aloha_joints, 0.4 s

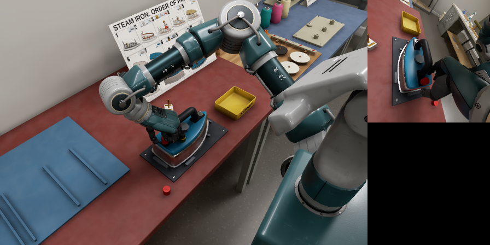R joints 120 20 -119 96 -52 108 17, 439 -88 104, -1 0 -100, -68 -73 0, 26, tips 15 18 125, 15 75 126, 6 43 74, -10 40 66, -21 39 60. Torso joints 554. Base. Camera 113 308 707, 38 -57 -72, -83 -56 0
[2.099, 0.356, -2.075, 1.673, -0.899, 1.878, 0.293, 0.28, 0.015, 0.018, 0.125, 0.015, 0.075, 0.126, 0.006, 0.043, 0.074, -0.010, 0.040, 0.066, -0.021, 0.039, 0.060, 0.554, 0.000, 0.000, 0.000]

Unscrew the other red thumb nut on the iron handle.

[2.085, 0.394, -2.105, 1.590, -0.737, 1.831, 0.560, 0.28, 0.015, 0.018, 0.125, 0.015, 0.075, 0.126, 0.006, 0.044, 0.074, -0.010, 0.040, 0.066, -0.021, 0.039, 0.060, 0.554, 0.000, 0.000, 0.000]
